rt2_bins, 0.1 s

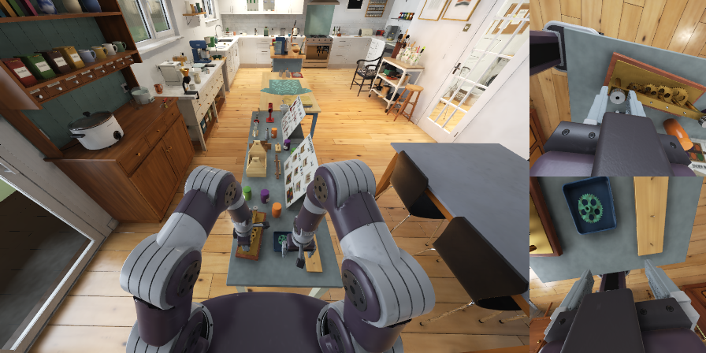R 323 -131 134, 0 0 -100, 0 -100 0, 94. L 378 81 104, 0 0 -100, 100 -1 0, 35. Base. Camera 24 0 867, 72 0 -70, 0 -100 0

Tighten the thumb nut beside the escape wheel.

0 128 128 128 128 128 128 1 128 128 128 128 128 128 160 128 128 128
